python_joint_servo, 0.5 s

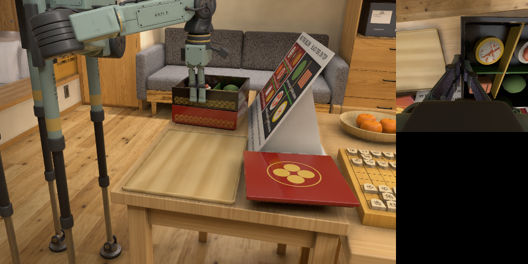R joints 85 97 -72 131 107 -97 -127, 555 -103 855, 2 2 -100, 8 100 3, 6. Torso joints 563. Base. Camera 751 -1067 1133, -18 91 -37, 98 21 2
arm.servo_j([1.484, 1.695, -1.259, 2.286, 1.874, -1.690, -2.214])
arm.gripper.move(0.006)
torso.move(0.563)
base.move(0.000, 0.000, 0.000)

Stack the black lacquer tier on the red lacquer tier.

arm.servo_j([1.491, 1.690, -1.246, 2.280, 1.886, -1.695, -2.222])
arm.gripper.move(0.000)
